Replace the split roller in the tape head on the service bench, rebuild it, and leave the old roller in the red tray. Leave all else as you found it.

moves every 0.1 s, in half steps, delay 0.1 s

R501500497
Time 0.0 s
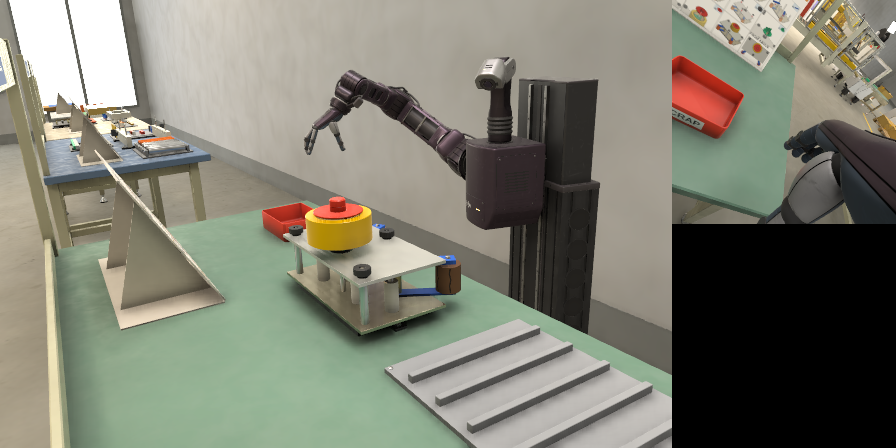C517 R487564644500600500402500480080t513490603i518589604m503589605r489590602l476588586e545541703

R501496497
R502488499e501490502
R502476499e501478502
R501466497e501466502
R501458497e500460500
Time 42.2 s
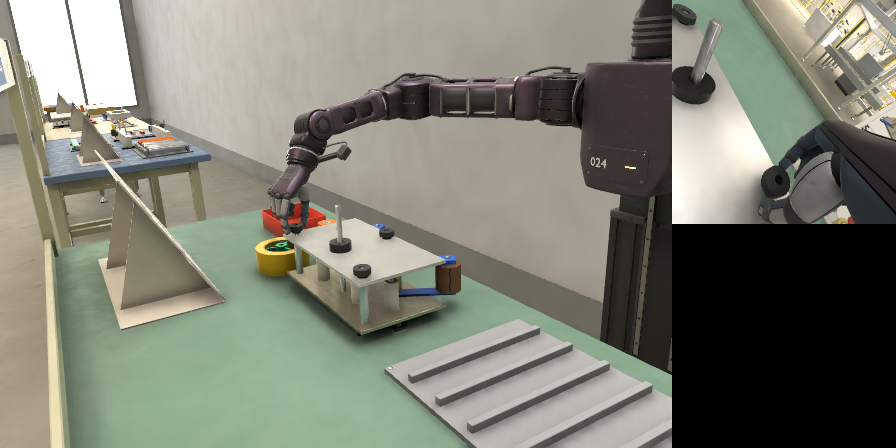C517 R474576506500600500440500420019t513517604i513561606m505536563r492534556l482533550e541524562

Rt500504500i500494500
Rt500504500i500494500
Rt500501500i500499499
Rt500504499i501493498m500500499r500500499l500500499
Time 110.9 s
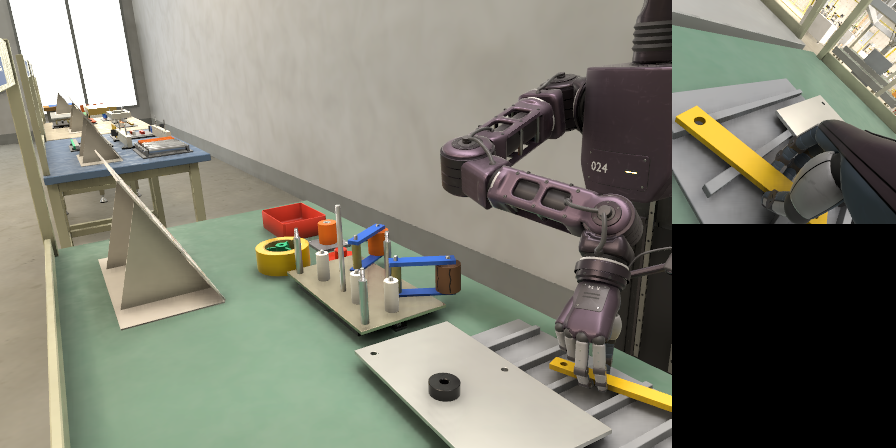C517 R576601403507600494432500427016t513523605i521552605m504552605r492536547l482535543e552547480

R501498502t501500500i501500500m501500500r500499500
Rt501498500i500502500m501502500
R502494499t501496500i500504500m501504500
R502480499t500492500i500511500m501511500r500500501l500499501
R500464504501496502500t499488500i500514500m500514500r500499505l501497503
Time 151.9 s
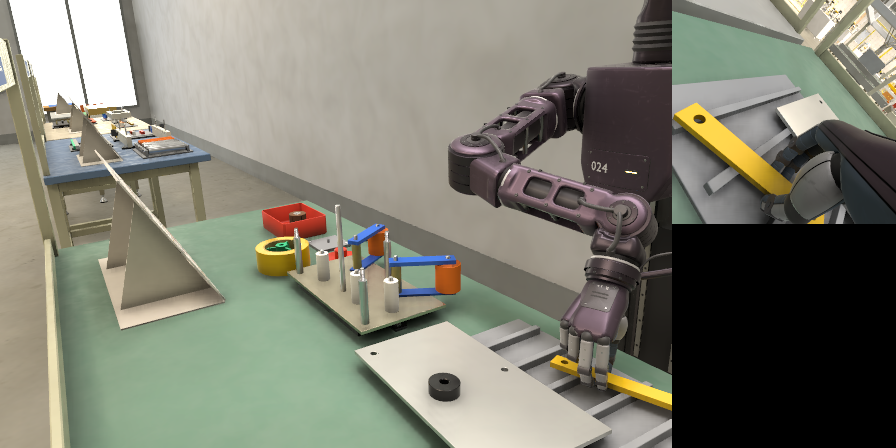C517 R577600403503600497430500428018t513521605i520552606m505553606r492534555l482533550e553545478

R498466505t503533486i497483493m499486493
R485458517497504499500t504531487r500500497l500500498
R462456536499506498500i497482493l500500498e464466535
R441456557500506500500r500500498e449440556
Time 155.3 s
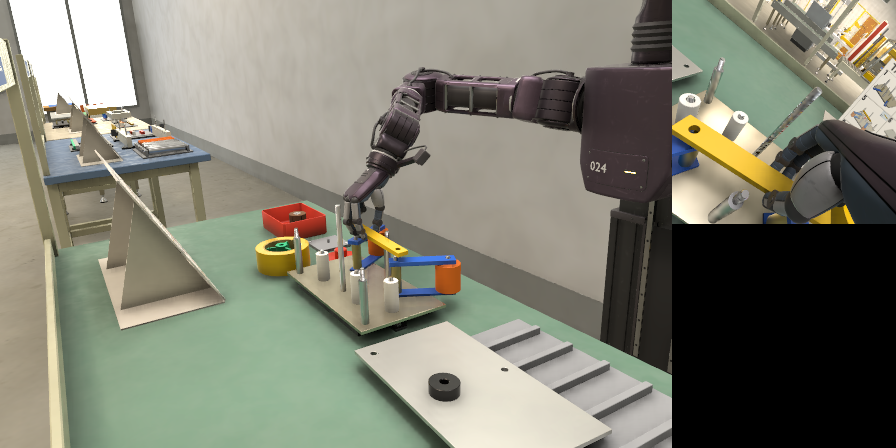C517 R509578494504600492412500453016t512523605i521551606m505552605r491536547l482535543e547522573

R499500498496502500500
R497504499487506499500
R497508499484506498500
R500508500
R500506500496502501500
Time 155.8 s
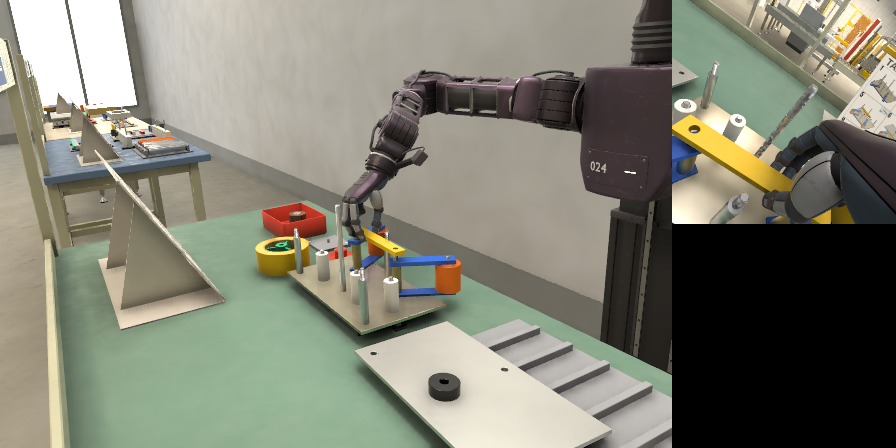C517 R508579494505599485410498456016t512523605i521551606m505552605r491536547l482535543e548523574

R501506497
R503508497500500500500
R502510499
R502508499
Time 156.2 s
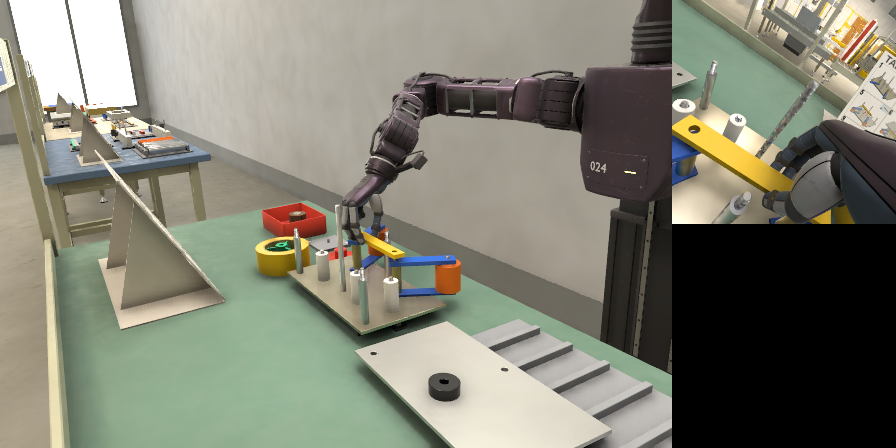C517 R508581494505599484410497456016t512523605i521551606m505552605r491536547l482535543e548524574

R502508499
R501508497
R502508499
R502506499
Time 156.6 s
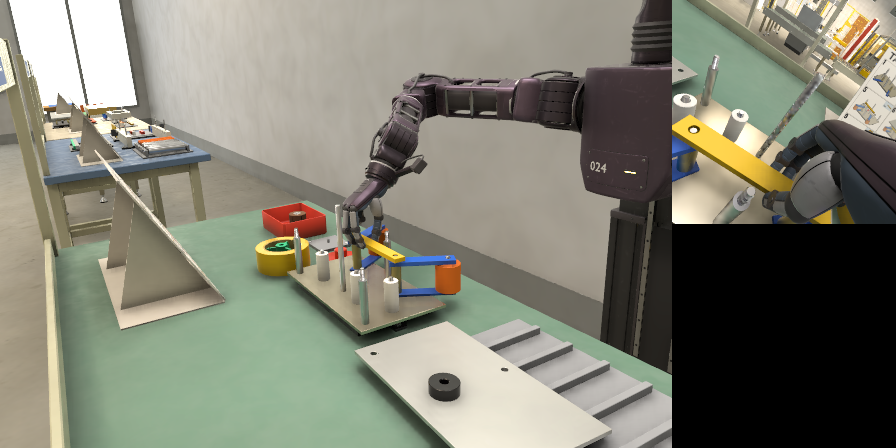C517 R508583494505599484410497456016t512523605i520551606m505552605r491536547l482535543e548525574

R502506499
hold
R502500499
hold
R501500497
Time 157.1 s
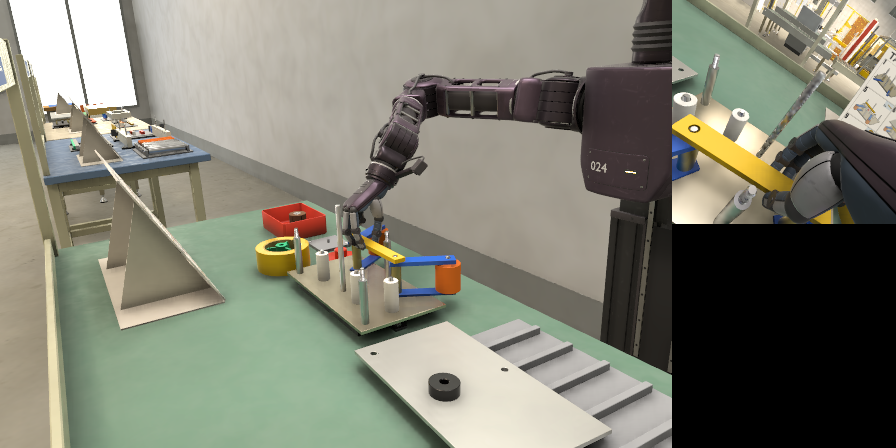C517 R508583494505599484410497456016t512523605i521551606m505552605r491536547l482535543e548525574

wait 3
Rt503520494i498489496m500492497
R502498499t501503499i500498499m500498499
R502496499t500498500i500502500m500502500
R502494499t500496500i500504500m500504500
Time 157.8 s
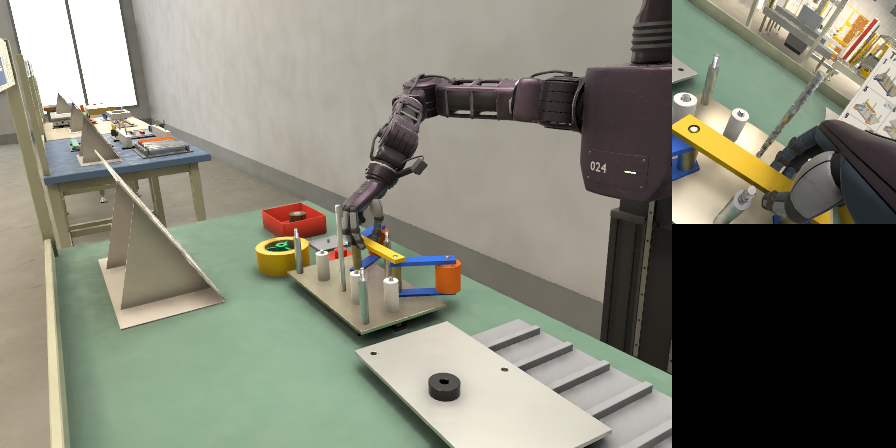C517 R508583494505599484410497456019t513521605i521553606m505553605r491536547l482535543e548525574

R501478497t500494500i500510500m500508500r500499501l500500501
R507464495499500498500t500483499i499520499m500519500l500500502
R528456478495500493500t500474499i499528499m500528500r500498505l501498504
R550458457492500490500t500474498i499526498m500528500r500499503l500499503
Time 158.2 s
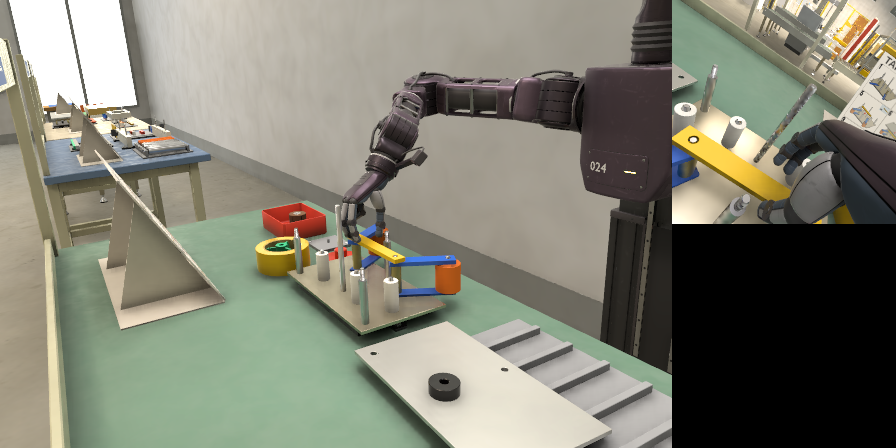C517 R510577492507598482410498456054t512505605i520573606m505572606r491535549l482534545e548523575

R568468437491500488500t500484498r500499506l501498503
R576482424491500488500i500507499l501499502
R570494415491500487500r500500504l501499502e466486440
R561500408491500487500e463486431
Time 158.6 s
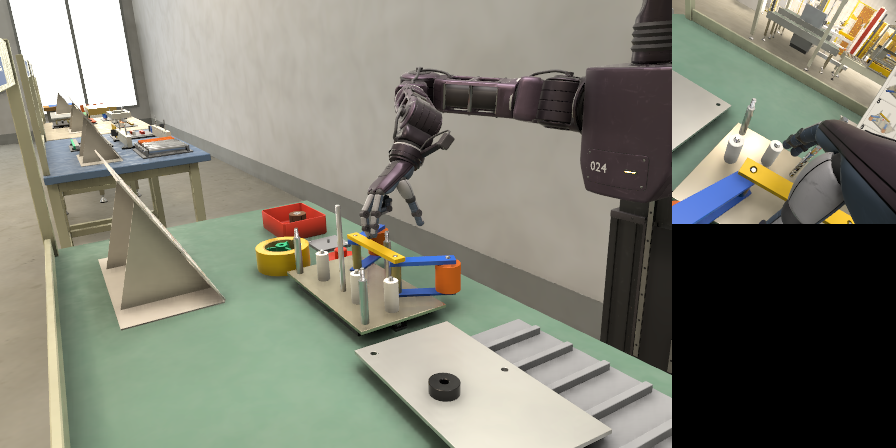C517 R523572480514596477410502457080t512490603i520589604m505590606r492534554l482533548e545522569

R550506401491500487500r500500501l500500501e462494418
R538512398491500487500l500500501e465504410
R521516393489500487500e471510408
R508522392489500487500
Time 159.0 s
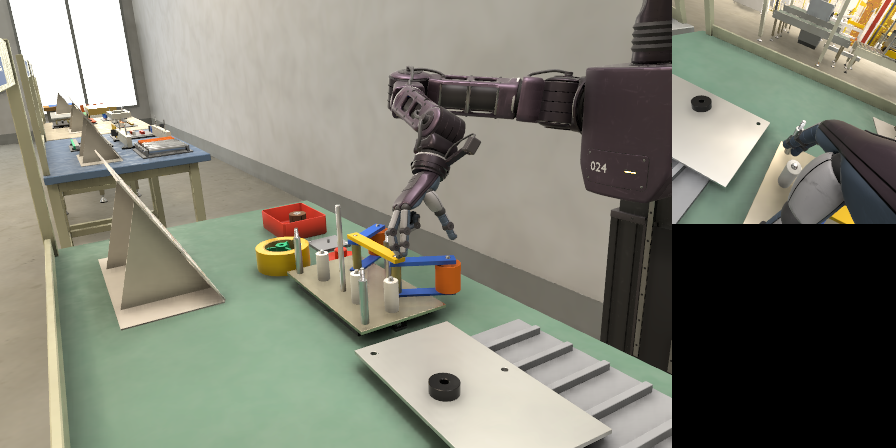C517 R532574456524592469411509456080t512489603i520589604m505590605r492534555l482532550e535521547

R495526393489500487500
R487530394491500488500
R483532395491500488500
R481532396489500489500
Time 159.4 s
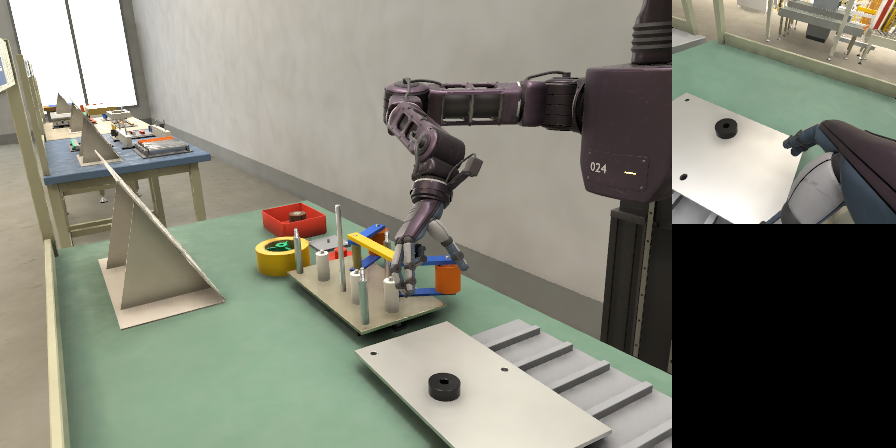C517 R530580433533587464412515455080t512489603i520589604m505590605r492534555l482532550e532527527

R479532397490502491500e508530411
R479532397490502491500e516532408
R480530398490500491500e523536410
R481528407490500491500e529540414
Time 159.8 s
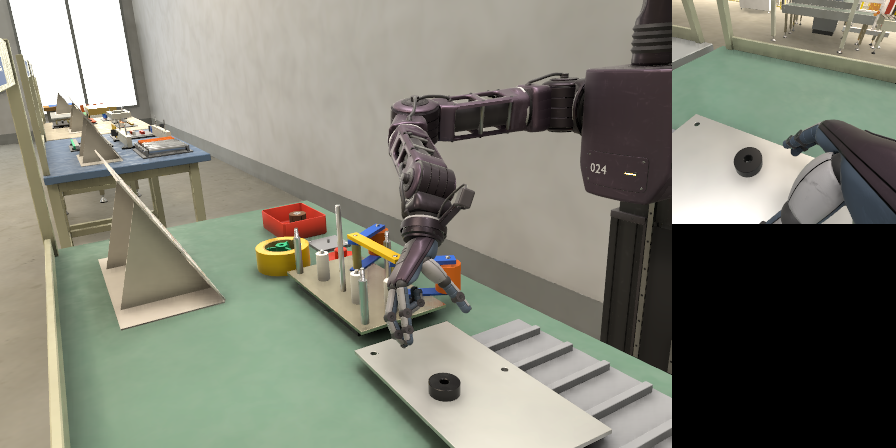C517 R526587411540582458413519454080t512489603i520589604m505590605r492534555l482532550e535534507

R485524427493502494500e529534426
R488516451494502496500e523524448
R492508475
hold
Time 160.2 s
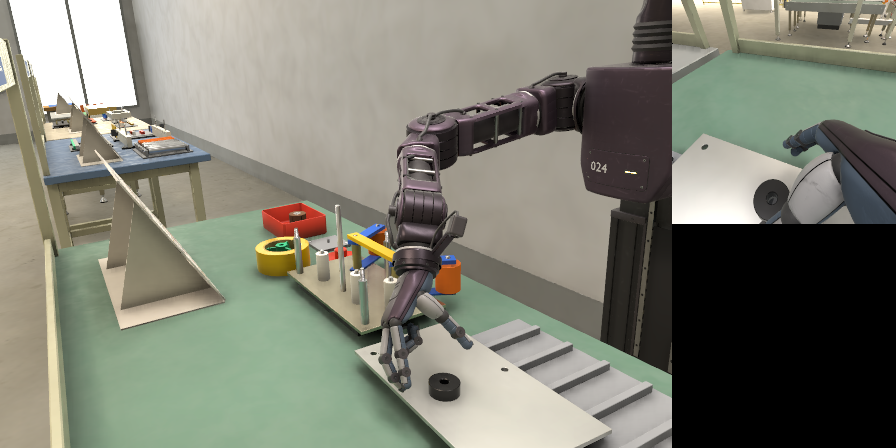C517 R524591400543578455414521454080t512489603i520589604m505590605r492534555l482532550e540539496

hold
hold
hold
hold
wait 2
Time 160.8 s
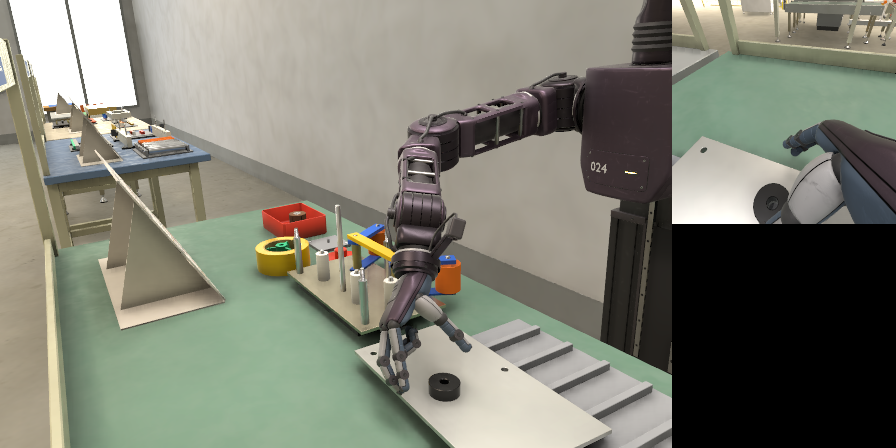C517 R523591400543578454414520454080t512489603i520589604m505590605r492534555l482532550e540539496

R500500500
hold
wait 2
R506510500500502500500
R508522499502506499500
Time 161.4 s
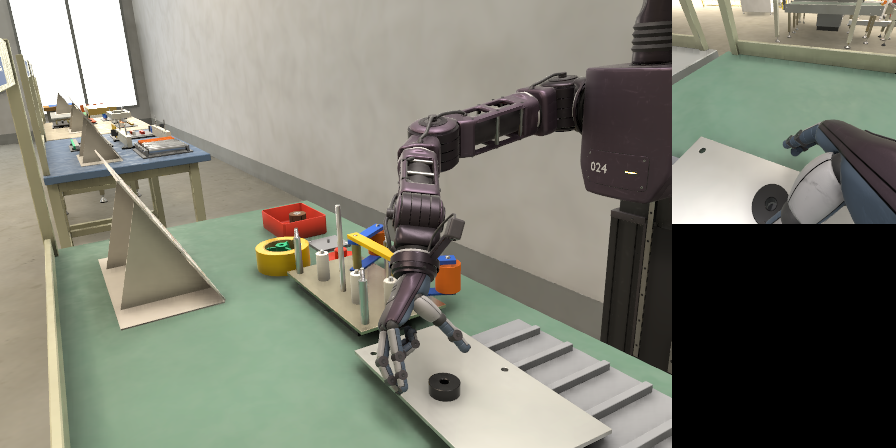C517 R523591400543578454414520454080t512489603i520589604m505590605r492534555l482532550e540539496

R507532497
R506534498500504500500
R504532499
R503526501
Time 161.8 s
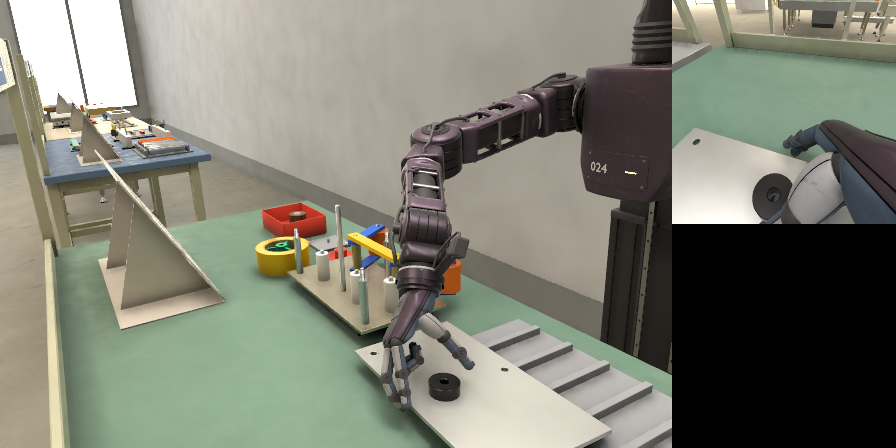C517 R524598399542578453412521457080t512489603i520589604m505590605r492534555l482532550e542543494

R502514499
hold
hold
Rt500509502i500495501m500495500
Rt500510502
